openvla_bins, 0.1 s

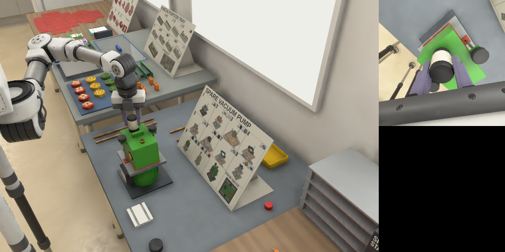R -204 -15 1199, 3 80 60, 100 -5 1, 35. Base. Camera 953, -3 -80 -60

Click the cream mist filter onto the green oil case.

128 127 128 128 128 128 79 128 128 128
